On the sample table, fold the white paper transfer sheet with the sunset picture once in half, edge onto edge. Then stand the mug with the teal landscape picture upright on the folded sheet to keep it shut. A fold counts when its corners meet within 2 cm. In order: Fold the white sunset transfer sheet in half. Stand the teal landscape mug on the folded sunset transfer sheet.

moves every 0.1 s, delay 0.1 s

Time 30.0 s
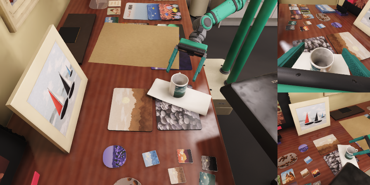C550 R546664417460544420411500545116e644617541

R500487501e503491500
Re501497500
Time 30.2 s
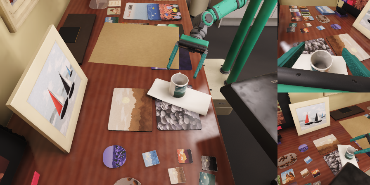C550 R546661418459544420411500545116e645615541

R500499500
hold
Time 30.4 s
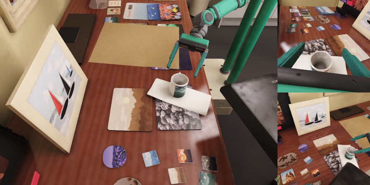C550 R546661418459544420411500545116e645615541

hold
hold
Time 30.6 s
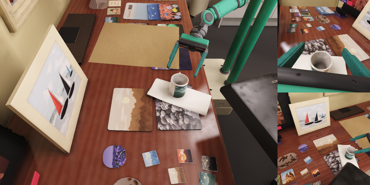C550 R546661418459544420411500545116e645615541

hold
hold
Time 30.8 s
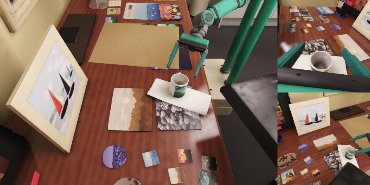C550 R547661418459544420411500545116e645615541

hold
hold
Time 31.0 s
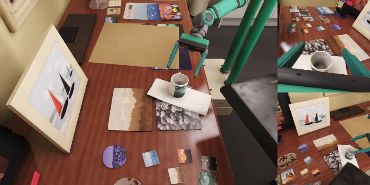C550 R547661418459544420411500545116e645615541

hold
hold
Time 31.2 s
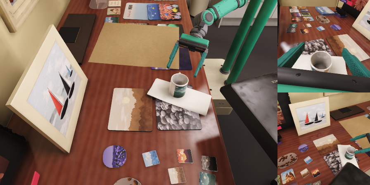C550 R547661418459544420411500545116e645615541

done
